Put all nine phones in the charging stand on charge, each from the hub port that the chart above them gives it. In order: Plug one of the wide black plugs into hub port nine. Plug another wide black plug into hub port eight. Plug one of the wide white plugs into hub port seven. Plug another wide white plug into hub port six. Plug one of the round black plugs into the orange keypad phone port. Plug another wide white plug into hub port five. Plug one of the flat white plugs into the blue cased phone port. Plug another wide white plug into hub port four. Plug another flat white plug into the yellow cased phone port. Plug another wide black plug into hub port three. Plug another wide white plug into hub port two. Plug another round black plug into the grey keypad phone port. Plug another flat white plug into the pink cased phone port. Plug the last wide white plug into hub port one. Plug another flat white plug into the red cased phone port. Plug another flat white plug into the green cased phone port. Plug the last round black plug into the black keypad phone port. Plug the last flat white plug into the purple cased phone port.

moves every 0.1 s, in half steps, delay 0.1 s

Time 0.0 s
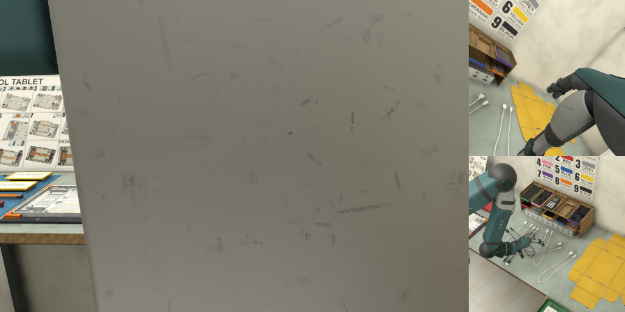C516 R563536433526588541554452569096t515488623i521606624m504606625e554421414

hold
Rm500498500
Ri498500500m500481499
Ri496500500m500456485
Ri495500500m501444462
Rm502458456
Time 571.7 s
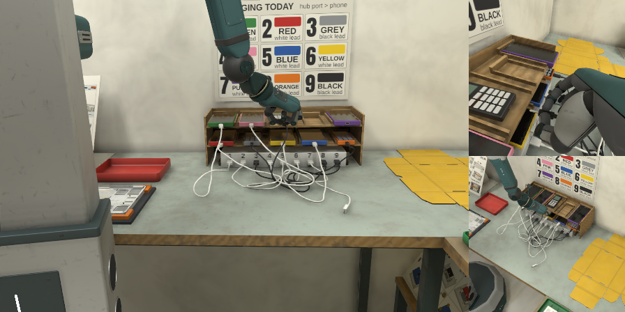C516 R533555515504584554599503487000t517536606i520555609m506545563e476429473

R500500508500498500500
R502500521
R502502524500498500500
R502504521500496500500
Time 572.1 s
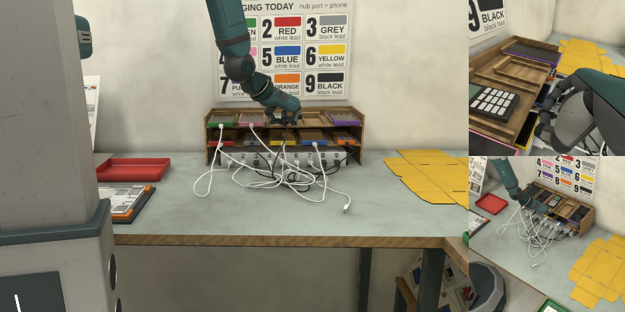C516 R533555516504584554599503488000t517536606i520555609m506545563e476430473

R500504514
R500500511
hold
hold
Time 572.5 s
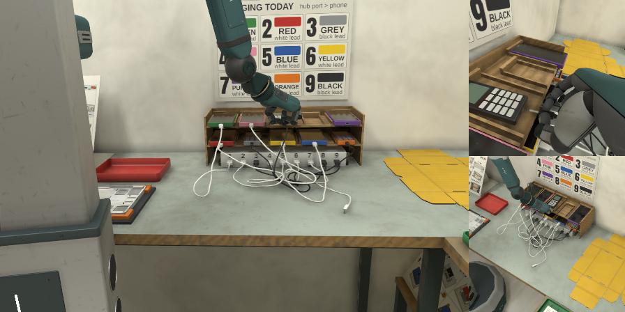C516 R534556520503584554599503490000t517536606i520555609m506545563e475431475

R500500500
hold
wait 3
R499500504
R499502507499498501500
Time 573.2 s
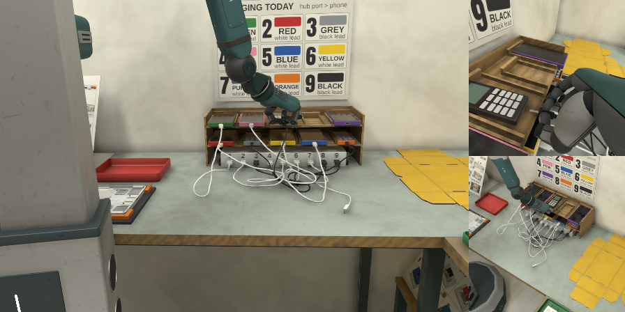C516 R534556520503584554599503490000t517536606i520555609m506545563e475431475

R499502510
R500502508500498500500
hold
R499500501
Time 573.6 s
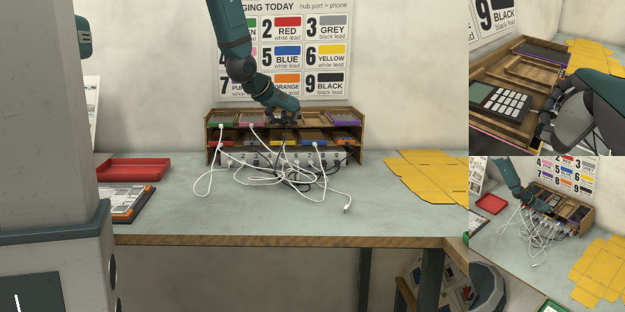C516 R534557522502584554600504491000t517536606i520555609m506545563e475432476

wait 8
R499500501
R500500503
R500500506
hold
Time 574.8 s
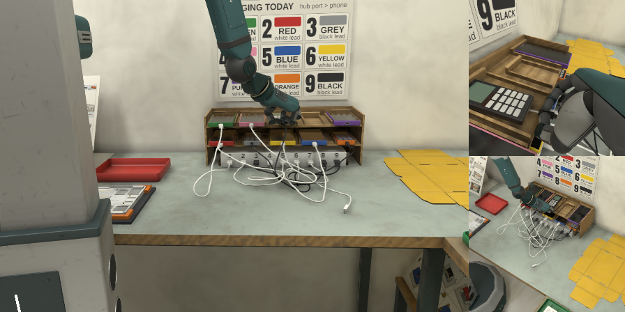C516 R533557522502584554600504491000t517536606i520555609m506545563e475432476

R499500504
R499500504
R500500506
R500500506500498500500
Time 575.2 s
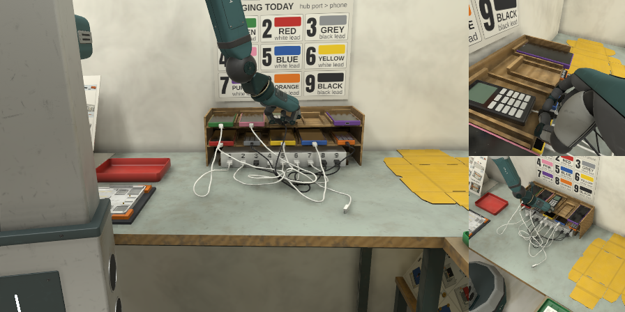C516 R533557523501584554600504491000t517536606i520555609m506545563e475432476

Rt502511494i501490493
Rt503513493i502488492
Rt503515491i501486490
Rt504517490i503484489
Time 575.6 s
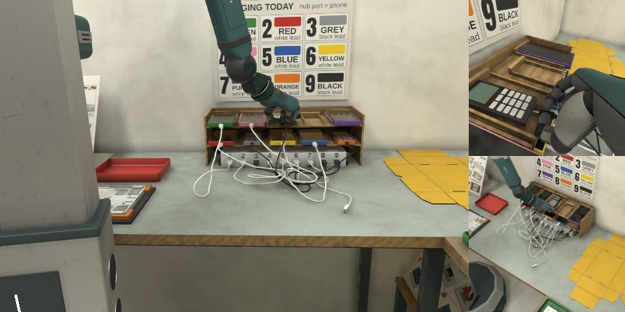C516 R533557524501584554600504492000t517536606i520555608m506545563e475432477

Rt503515491i503486490
Rt504517490i503484489
Rt504515491i503486490
Rt504516491i503485490
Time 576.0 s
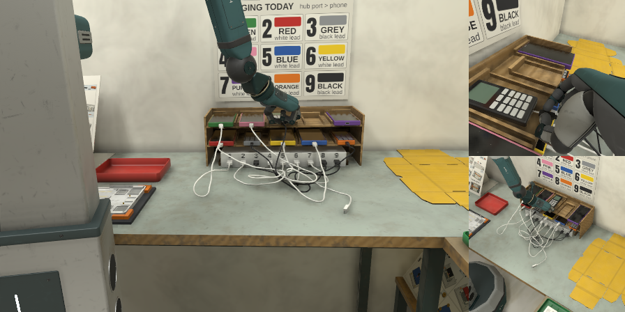C516 R533557524501584554600504492000t516536606i519555608m506545563e475432477

Rt504519489i504483488
R501500501t504521487i504481486
R502500504
R502500507
